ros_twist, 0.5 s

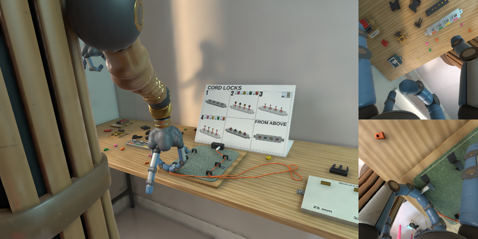R 350 -103 15, 7 -2 -100, -14 -99 0, 0, tips 0 -7 164, 137 0 165, -1 8 164, -132 0 168. L 577 342 344, 0 0 -100, 0 -100 0, 195, tips 0 110 179, 144 0 159, 0 -110 179, 26 0 114. Base. Camera -325 -431 419, 89 36 -27, 36 -93 -8

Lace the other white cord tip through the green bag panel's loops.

right_twist: {linear: {x: 0.012, y: 0.005, z: 0.001}, angular: {x: 0.00, y: 0.00, z: -0.05}}
right_gripper: {position: 0.000}
right_thumb: {thumb_x: 0.000, thumb_y: 0.000, thumb_z: 0.000}
right_index: {index_x: 0.000, index_y: 0.000, index_z: 0.000}
right_middle: {middle_x: 0.000, middle_y: 0.000, middle_z: 0.000}
right_ring: {ring_x: 0.000, ring_y: 0.000, ring_z: 0.000}
left_twist: {linear: {x: -0.001, y: 0.000, z: 0.000}, angular: {x: 0.00, y: 0.00, z: 0.00}}
left_gripper: {position: 0.195}
left_thumb: {thumb_x: 0.000, thumb_y: 0.000, thumb_z: 0.000}
left_index: {index_x: 0.000, index_y: 0.000, index_z: 0.000}
left_middle: {middle_x: 0.000, middle_y: 0.000, middle_z: 0.000}
left_ring: {ring_x: 0.000, ring_y: 0.000, ring_z: 0.000}
cmd_vel: {linear: {x: 0.000, y: 0.000}, angular: {z: 0.000}}
